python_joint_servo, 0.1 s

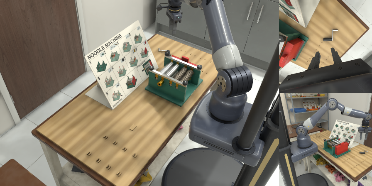R joints 43 57 48 0 76 -88, 506 -409 945, -1 1 -100, 72 -70 -1, 38. Torso joints 505. Base. Camera -15 927 1791, 35 -64 -69, -87 -49 1
arm.servo_j([0.744, 0.993, 0.837, 0.002, 1.319, -1.544])
arm.gripper.move(0.038)
torso.move(0.505)
base.move(0.000, 0.000, 0.000)

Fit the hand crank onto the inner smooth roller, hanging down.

arm.servo_j([0.742, 1.061, 0.800, -0.002, 1.281, -1.971])
